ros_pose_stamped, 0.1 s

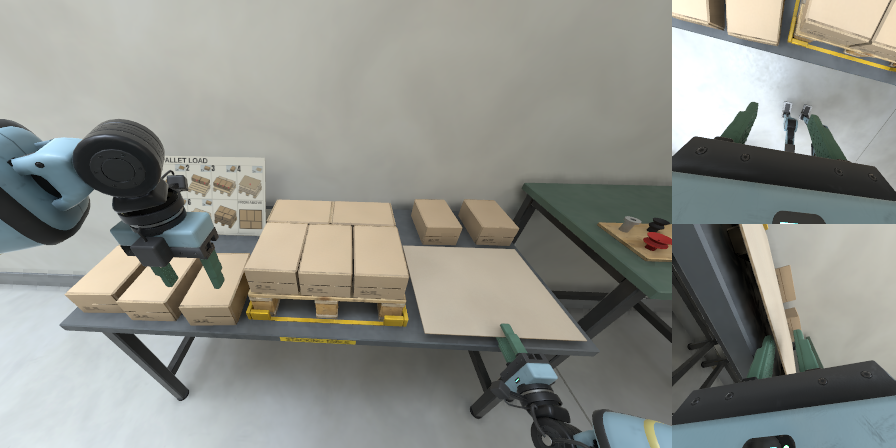R 535 -402 34, 100 0 1, -1 0 100, 28. L 456 249 302, 1 0 -100, -1 -100 0, 70. Base. Camera 205 4 612, 80 3 -60, 4 -100 0
right_pose: {position: {x: 0.5350, y: -0.4021, z: 0.0339}, orientation: {x: 0.498, y: 0.499, z: 0.502, w: 0.502}}
right_gripper: {position: 0.0276}
left_pose: {position: {x: 0.4559, y: 0.2490, z: 0.3017}, orientation: {x: 1.000, y: -0.003, z: 0.005, w: 0.001}}
left_gripper: {position: 0.0700}
base: {forward: 0.0000, left: 0.0000, turn_left: 0.000}

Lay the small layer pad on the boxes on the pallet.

right_pose: {position: {x: 0.5377, y: -0.4018, z: 0.0340}, orientation: {x: 0.498, y: 0.499, z: 0.501, w: 0.501}}
left_pose: {position: {x: 0.4559, y: 0.2490, z: 0.3016}, orientation: {x: 1.000, y: -0.003, z: 0.005, w: 0.002}}
base: {forward: 0.0003, left: 0.0002, turn_left: 0.000}
